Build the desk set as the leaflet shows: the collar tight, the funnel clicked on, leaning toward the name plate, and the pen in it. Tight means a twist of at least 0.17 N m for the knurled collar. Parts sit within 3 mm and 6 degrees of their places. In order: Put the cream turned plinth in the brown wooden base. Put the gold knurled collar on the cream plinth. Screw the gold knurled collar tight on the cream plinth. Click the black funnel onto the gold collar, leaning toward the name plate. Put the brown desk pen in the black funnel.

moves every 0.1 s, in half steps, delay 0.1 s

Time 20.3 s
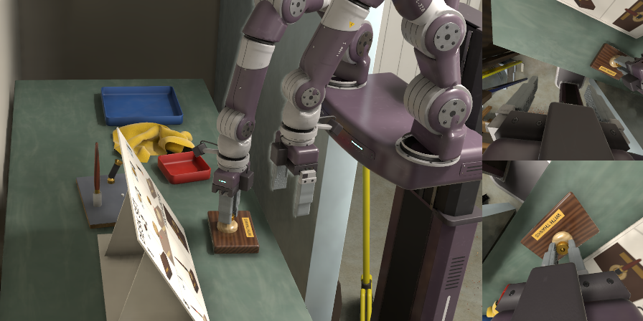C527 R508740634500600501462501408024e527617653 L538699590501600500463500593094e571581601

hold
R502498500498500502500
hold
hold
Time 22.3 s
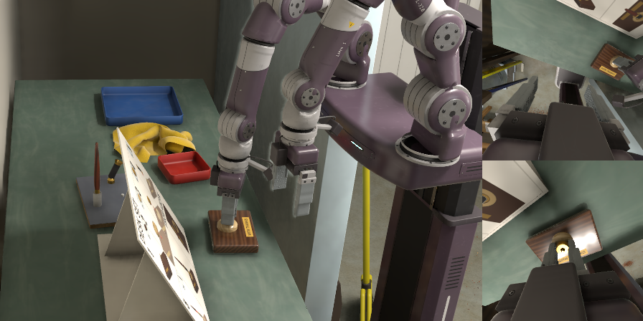C527 R508740634500600500536500593024e527617653 L537699590501600500463500593094e571581601

R506498502500616500500
R506498500500616498500
R504498498500616498500
R504498498498616498500
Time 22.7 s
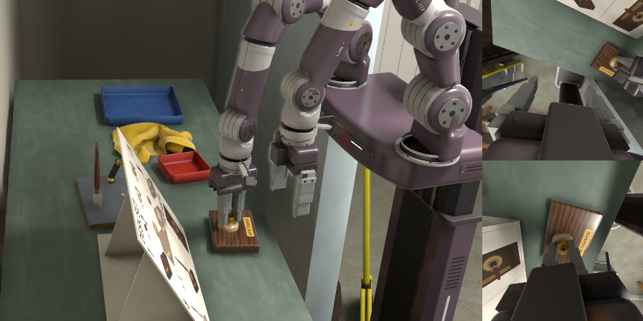C527 R509740634500600500595500532024e527617652 L537699590501600500463500593094e571581601

R502498498498616500500
R502498496500610498500
R502498496500568498500
hold
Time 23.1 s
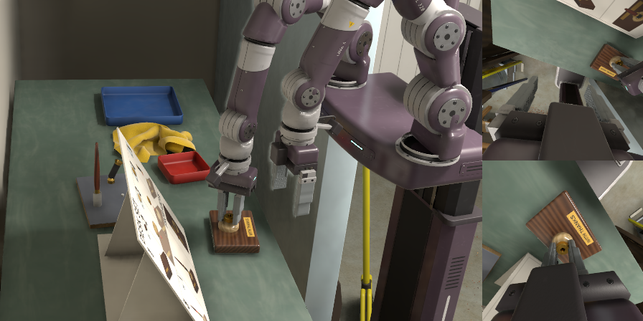C527 R509740634500600500588500453024e527617652 L537699590501600500463500593094e571581601

R502498498498504500500
hold
hold
R502500498500498500515
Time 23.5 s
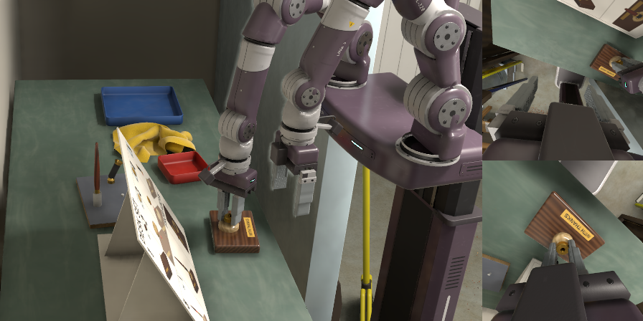C527 R509740634500600500586500449024e527617652 L537699590501600500463500593094e571581601

R502500498500498500510
R502498500500490500500
R502498502498450500500
R502498504498406500500
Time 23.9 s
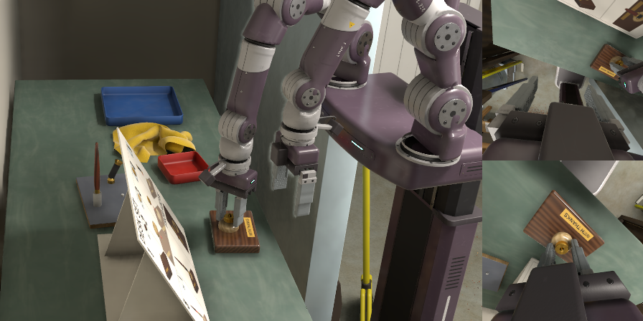C527 R509740633500600500590500456034e527617652 L538699590501600500463500593094e571581601

R502498504500386500500
R502498504500382502500
R500500502500380502500
R500498502500382500500
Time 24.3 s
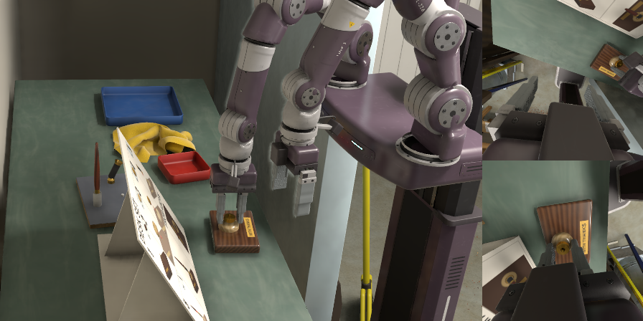C527 R509740634500600500592500539034e527617652 L537699590501600500463500593094e571581601

R500498504500382500500
R500498504500382500500
R500500502500382500500
R500500502500382502500
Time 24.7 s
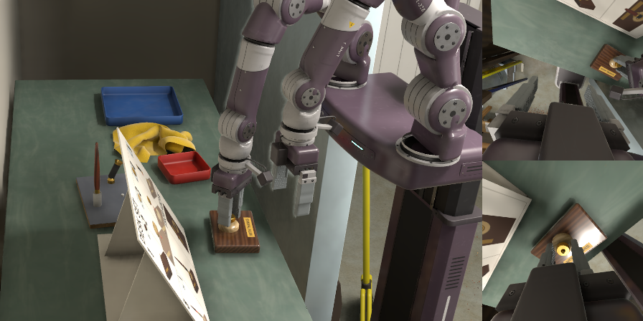C527 R508740634500600500527500596034e527617653 L537699590501600500463500593094e571581601

R500498502500382502500
R500498502500382500500
R498500500502382500500
R500500500500382502500
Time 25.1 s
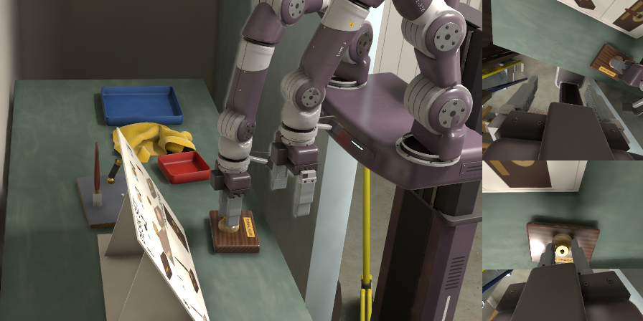C527 R508741634500600500442501581034e527618653 L538699590501600500463500593094e571581601

R500498500500382502500
R500498500500382500500
R502498500500382500500
R502498500500382502500
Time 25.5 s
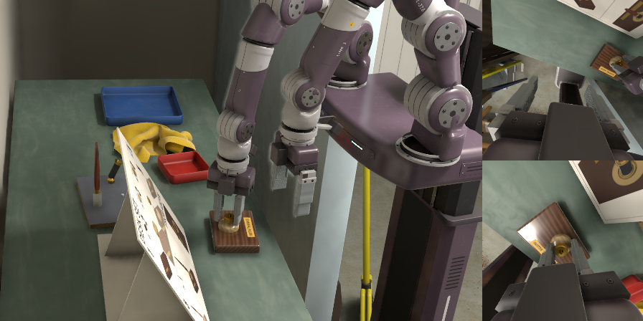C527 R508741634501600500400501505034e527618653 L538699590501600500463500593094e571581601

R502498500500382502500
R502500500500382502500
R504500500500382502500
R504498500500382500500
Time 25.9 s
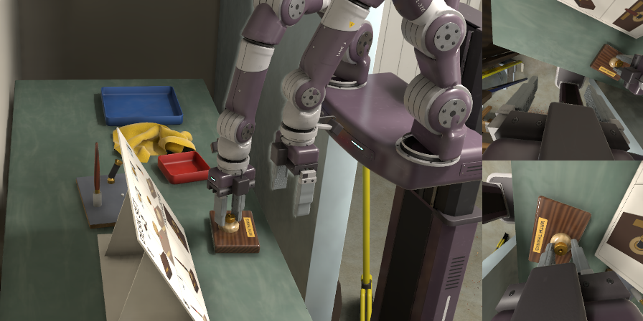C527 R508741633500600500434500425034e527618653 L538699590501600500463500593094e571581601

R502498500500382500500
R502498502500382502500e496498494 Le502500500
R504498502500382502500
R504500502500390500466
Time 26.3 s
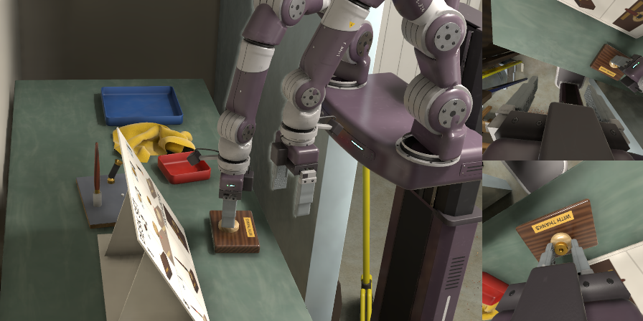C527 R508741633500600500517500402034e527617652 L537699590501600500463500593094e571581601

R502500502500432500500
hold
hold
R502498500500508500500
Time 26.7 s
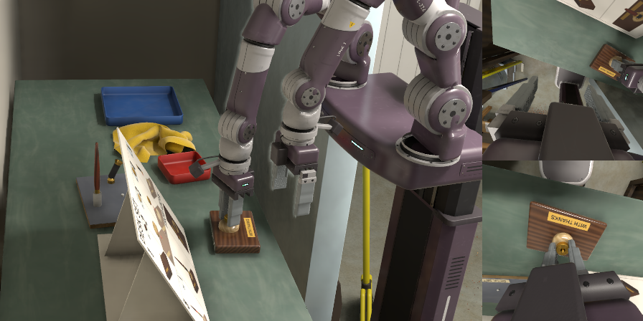C527 R509741634500600500556500417024e527618652 L538699590501600500463500593094e571581601

R500498500500550500500
R500498500498594500500
R500498500500614500500
R498498500500620500500
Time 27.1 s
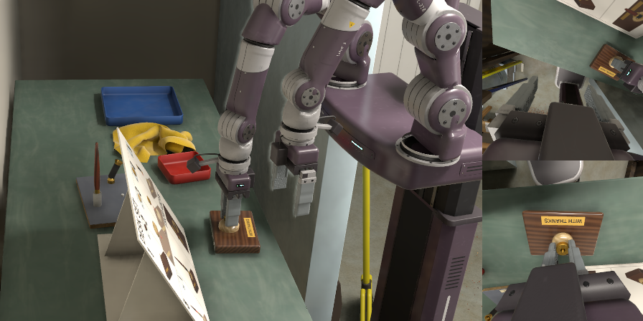C527 R509741634500600500512500401024e527618652 L538699590501600500463500593094e571581601

R498498498498620500500
R496498498500618500500
R496498500500618500500
R496498500498620500500
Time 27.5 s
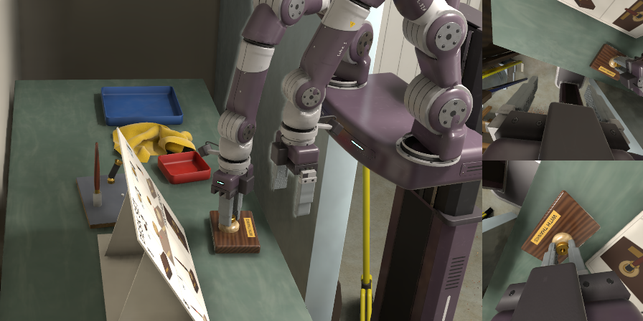C527 R508741634500600500430501429024e527618652 L538699590501600500463500593094e571581601

R496498500500620500500
R496498502500620500500
R498498502500620502500
R500498504500618500500
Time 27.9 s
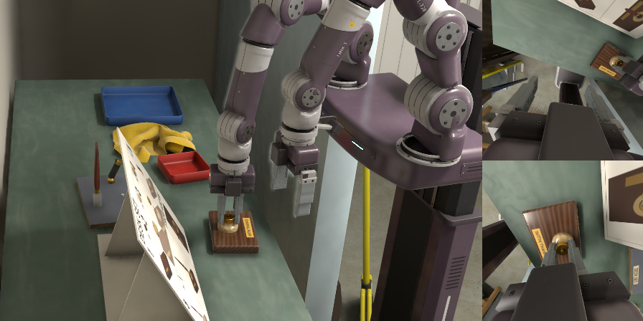C527 R508741634500600500401500511024e526618652 L538699590501600500463500593094e571581601

R500498504500618500500
R500498504500618500500
R502498504500618500500
R502498506500618500500
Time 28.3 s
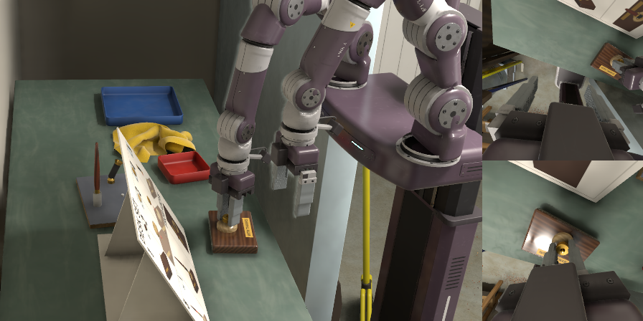C527 R508741634500600500446500584024e526618652 L538699590501600500463500593094e571581601

R504498506500620500500
R504498504500618500500
R506498504500618500500
R506498504500618500500
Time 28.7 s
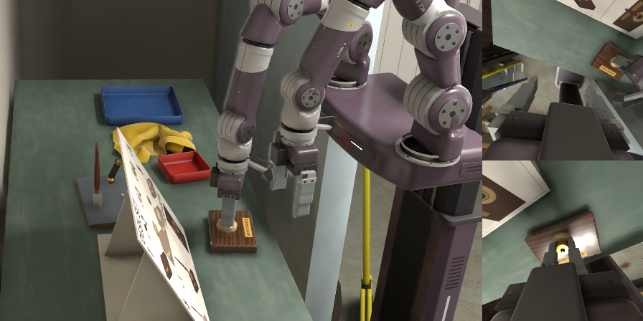C527 R508741634500600500532500595024e527618652 L537699590501600500463500593094e571581601

R506498502498618500500
R506498502498620498500
R506498502500620498500
R506498500500618500500
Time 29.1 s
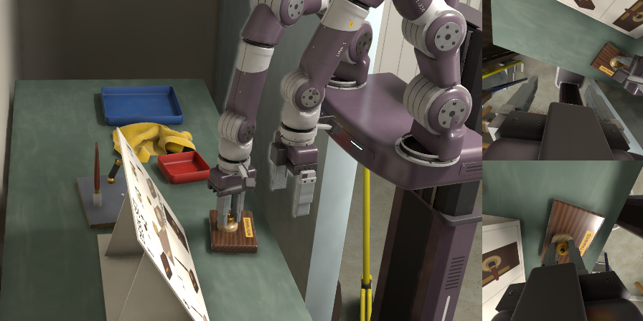C527 R508741634500600500594500533024e527618652 L537699590501600500463500593094e571581601

R506498500500618500500
R504498500500610498500
R504498500500570498500
hold
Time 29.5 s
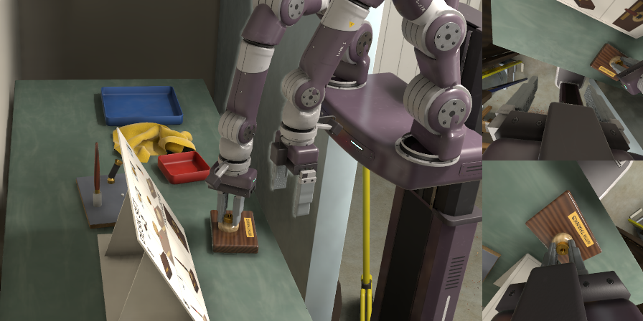C527 R508741634500600500589500454024e527618652 L537699590501600500463500593094e571581601

hold
hold
R504498500500500500514
R504498500500500500510
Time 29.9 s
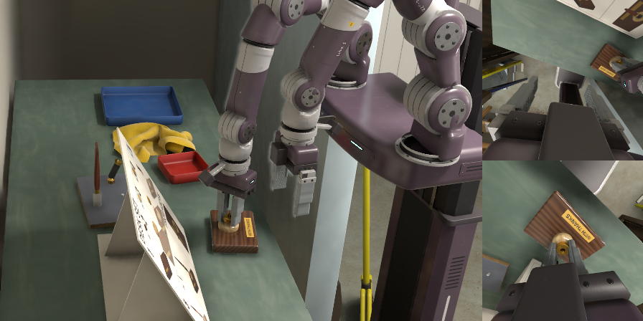C527 R508741634500600500586500450024e527618652 L537699590501600500463500593094e571581601

hold
hold
R500500502498472500500
R502500502500426500500
